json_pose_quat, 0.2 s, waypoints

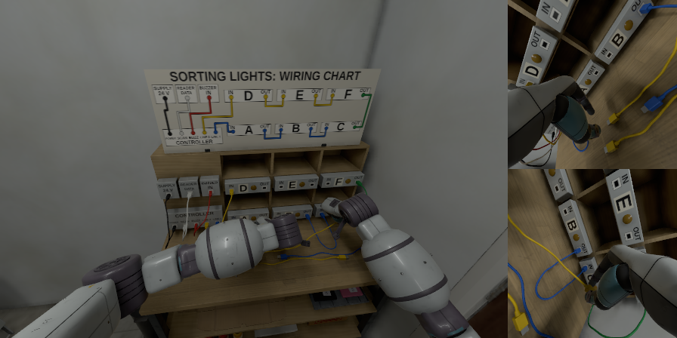R 748 -358 127, 27 -50 -82, 90 43 4, 3, tips 21 40 153, 24 72 155, 9 56 79. L 673 -10 70, 2 41 -91, -99 -11 -7, 14, tips 21 -34 153, 23 -82 155, 9 -55 93. Base. Head 0 29. Camera 156 0 695, 88 0 -48, 0 -100 0
{"right": {"position": [0.748, -0.358, 0.127], "rotation": [0.261, 0.517, 0.803, -0.142], "gripper": 0.003, "thumb": [0.021, 0.040, 0.153], "index": [0.024, 0.072, 0.155], "middle": [0.009, 0.056, 0.079]}, "left": {"position": [0.673, -0.010, 0.070], "rotation": [0.165, -0.733, 0.646, 0.133], "gripper": 0.014, "thumb": [0.021, -0.034, 0.153], "index": [0.023, -0.082, 0.155], "middle": [0.009, -0.055, 0.093]}, "base": [0.000, 0.000, 0.000], "head": [-0.001, 0.501]}

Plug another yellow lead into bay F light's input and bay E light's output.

{"right": {"position": [0.748, -0.359, 0.127], "rotation": [0.260, 0.517, 0.803, -0.141], "gripper": 0.000, "thumb": [0.023, 0.046, 0.152], "index": [0.025, 0.067, 0.153]}, "left": {"position": [0.677, -0.019, 0.063], "rotation": [0.161, -0.751, 0.624, 0.144], "gripper": 0.013, "thumb": [0.022, -0.034, 0.153], "index": [0.024, -0.082, 0.155]}}
